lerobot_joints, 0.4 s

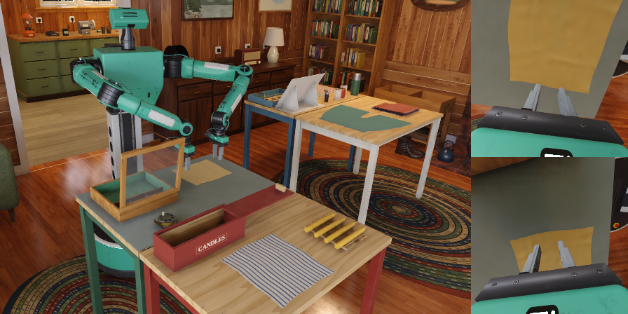R joints 88 -3 -119 80 -87 61 -17, 521 122 841, 0 0 -100, -98 -18 0, 36. L joints 83 61 -114 112 76 -62 -24, 483 328 845, 1 -5 -100, -98 -19 0, 36. Torso joints 690. Base. Camera 2240 -627 1696, -79 48 -39, 51 86 4
{"right_j1.pos": 87.5, "right_j2.pos": -3.3, "right_j3.pos": -118.6, "right_j4.pos": 80.2, "right_j5.pos": -87.3, "right_j6.pos": 60.9, "right_j7.pos": -17.1, "right_grip.pos": 33, "left_j1.pos": 83.5, "left_j2.pos": 60.9, "left_j3.pos": -113.7, "left_j4.pos": 112.0, "left_j5.pos": 75.8, "left_j6.pos": -62.1, "left_j7.pos": -24.0, "left_grip.pos": 33, "t1.pos": 690.0, "forward.pos": 0.0, "left.pos": 0.0, "turn_left.pos": 0.0}

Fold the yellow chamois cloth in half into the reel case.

{"right_j1.pos": 84.6, "right_j2.pos": -4.1, "right_j3.pos": -119.9, "right_j4.pos": 77.5, "right_j5.pos": -88.4, "right_j6.pos": 59.6, "right_j7.pos": -19.2, "right_grip.pos": 33, "left_j1.pos": 80.1, "left_j2.pos": 59.5, "left_j3.pos": -114.1, "left_j4.pos": 109.9, "left_j5.pos": 73.3, "left_j6.pos": -59.3, "left_j7.pos": -22.6, "left_grip.pos": 33, "t1.pos": 690.0, "forward.pos": -0.1, "left.pos": -0.2, "turn_left.pos": 0.0}
